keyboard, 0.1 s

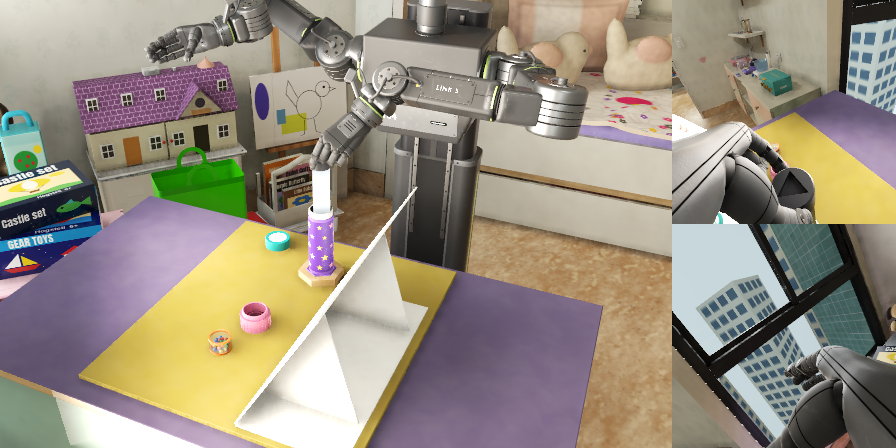R -340 439 1396, -46 32 -83, -87 0 48, 81, tips 13 -10 103, 18 89 104, 3 89 105, -11 90 102, -24 88 86. L -28 588 1210, -41 87 29, 57 -1 82, 24, tips 13 -12 105, 12 -60 105, 5 -38 52, -9 -36 47, -18 -35 43. Base. Camera 868, 0 52 86, 100 0 0

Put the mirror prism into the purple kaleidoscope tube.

L> f12 w1 x15
